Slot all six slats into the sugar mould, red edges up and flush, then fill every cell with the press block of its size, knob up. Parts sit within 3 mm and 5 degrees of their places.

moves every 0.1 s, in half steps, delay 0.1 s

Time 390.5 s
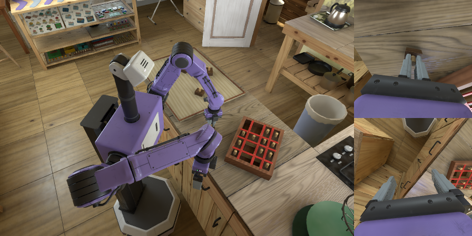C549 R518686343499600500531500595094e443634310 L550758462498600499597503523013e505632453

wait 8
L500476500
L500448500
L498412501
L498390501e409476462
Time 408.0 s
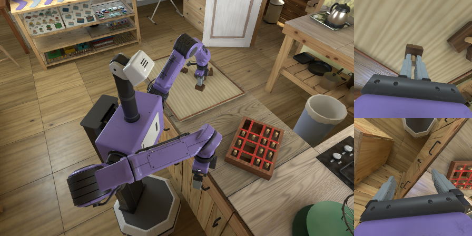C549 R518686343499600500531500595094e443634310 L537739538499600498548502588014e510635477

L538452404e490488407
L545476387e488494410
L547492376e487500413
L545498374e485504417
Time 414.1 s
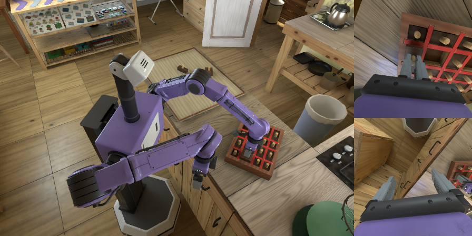C549 R518686343499600500531500595094e443634310 L587746402499600497546503589014e522652434

L500518500
L498520501
L500522500
L500522500
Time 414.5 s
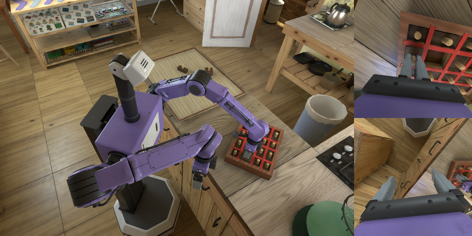C549 R518686343499600500531500595094e443634310 L587749402499600497546503588014e523653433

L502516499
L500512500
hold
hold
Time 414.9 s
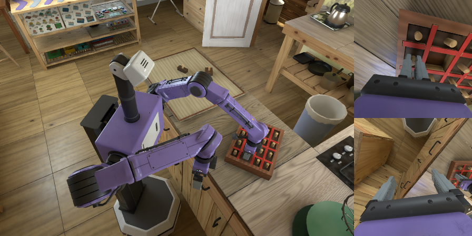C549 R518686343499600500531500595094e443634310 L588752402499600497547503588014e524654433

hold
hold
L500500500500500500520
hold
hold
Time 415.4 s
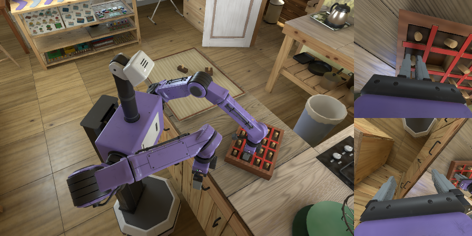C549 R518686343499600500531500595094e443634310 L587752402499600497547503588031e524654433

hold
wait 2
L501476502
L499450506
L493428527500496500500
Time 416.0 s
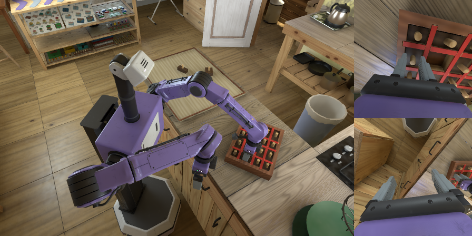C549 R518686343499600500531500595094e443634310 L588750402499600497547503588034e524654433

L483428556500492500500
L475448589500486500500
L468474611501482502500
L465494623501480502500
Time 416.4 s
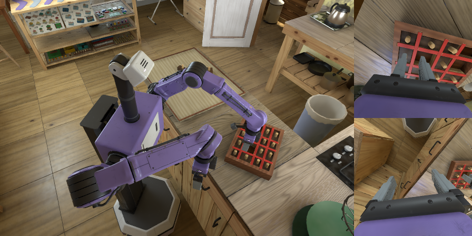C549 R518686343499600500531500595094e443634310 L585739412499600497542503591034e519646438

L466500625501480502500
L469500625501480502500
L469498625501480502500
L467498626500480500500
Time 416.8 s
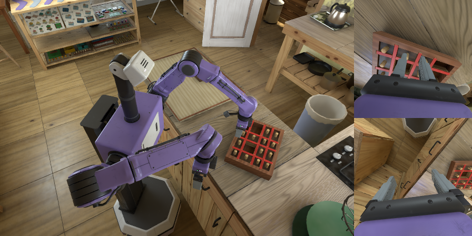C549 R518686343499600500531500595094e443634310 L579739434499600497530503595034e514638448

L466500628500480500500
L464502629500480500500
L463502627503480500500
L463502627503480500500
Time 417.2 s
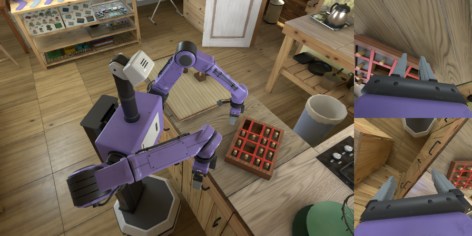C549 R518686343499600500531500595094e443634310 L574739455500600496519504598034e509633458

L465502626503480500500
L467500626501480502500
L467500626501480502500
L466500628501480502500
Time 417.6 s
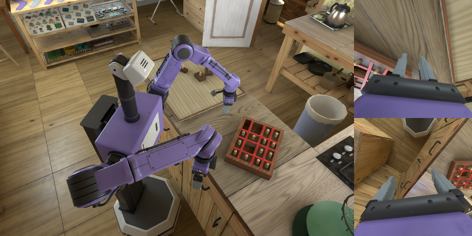C549 R518686343499600501531500595094e443634310 L568739474500600497508503600034e505631467

L465500626501480502500e488500538
L465500626502480499500e498502521
L466500625502480499500e511506502
L465502623503480500500e524510493
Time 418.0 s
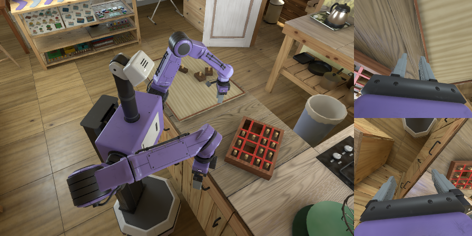C549 R518686343499600500531500595094e443634310 L562739498500600496495504600034e503631475

L467502622503480500500e531516495
L468500624503482500500e526518516
L467498626500482500500e526520530
L468496628500480500500e525522541
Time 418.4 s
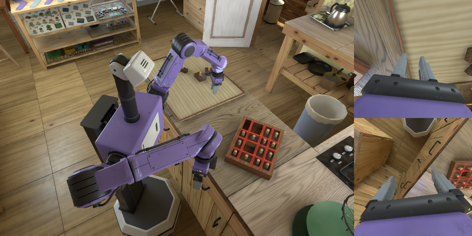C549 R518686343499600501531500595094e442634310 L556740519500600497484503599034e507633475

L468498628502480499500e522526551
L469500625503480500500
L469504625503480500500
L466504625501480502500
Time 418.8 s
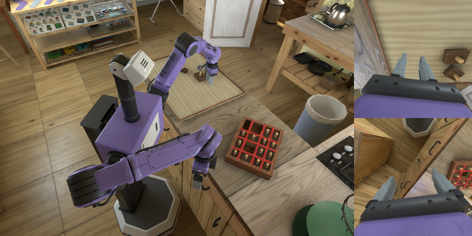C549 R518686343499600500531500595094e442634310 L551739541501600497472503596034e511637484

L466504625502480499500
L466500625502480499500e512546565
L465500623502480499500e514552564
L465508620503480500500
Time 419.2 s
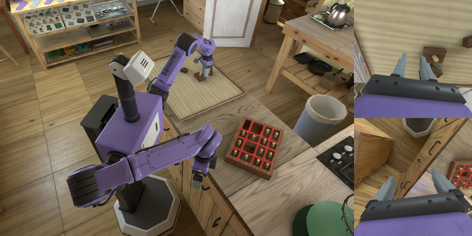C549 R518686343499600500531500595094e442634310 L545740562501600497461503592034e511644497

L470520610503482500500
L479536577
L487544541500494500500
L495534513
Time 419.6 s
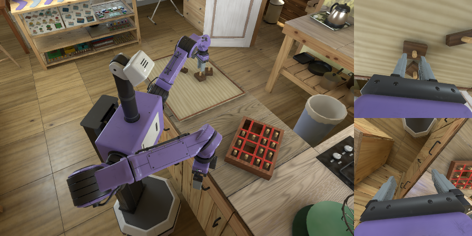C549 R518686343499600500531500595094e442634310 L540744579501600497453503588034e512654509

L501518502502498499500
hold
hold
hold
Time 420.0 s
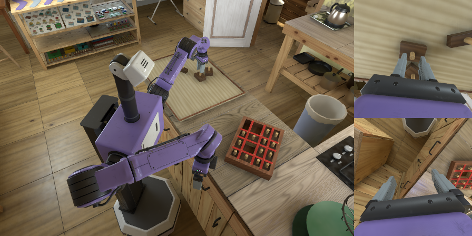C549 R518686343499600500531500595094e443634310 L540747580501600498452503587034e513657511

hold
hold
hold
hold
hold
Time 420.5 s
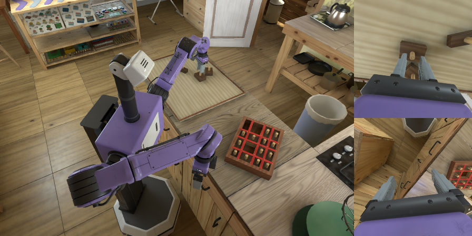C549 R518686343499600500531500595094e443634310 L540747580501600498452502587034e513657511

L500504500
L500510500
L502518499
L502524499
L502526499
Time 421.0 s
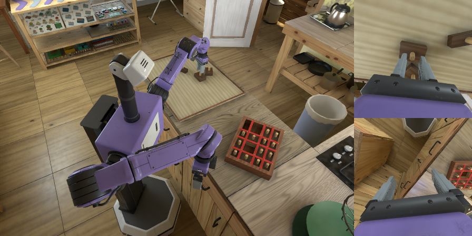C549 R518686343499600500531500595094e443634310 L541749580501600498452503587034e513657511

L500526500
L500522500
L502518499
hold
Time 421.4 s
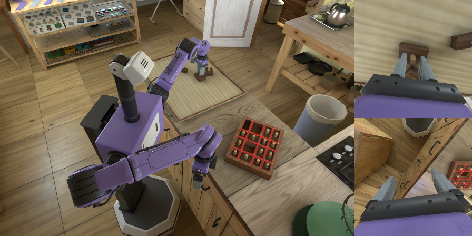C549 R518686343499600500531500595094e443634310 L541753580501600498452502587034e514659512

hold
L500500500
hold
hold
L500500500500500500494
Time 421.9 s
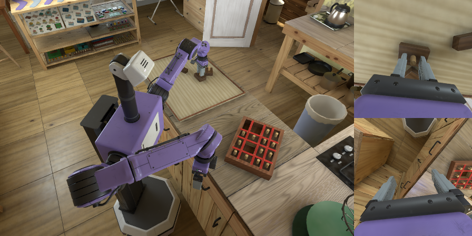C549 R518686343499600500531500595094e443634310 L541754580501600498452502587034e514660512

hold
hold
L500500500500500500494
hold
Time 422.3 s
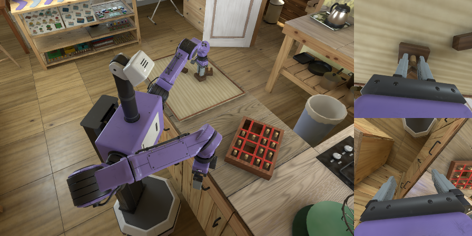C549 R518686343499600500531500595094e443634310 L541754580501600498452502587021e514660512

L500500500500500500494
hold
L499498498500500500495
hold
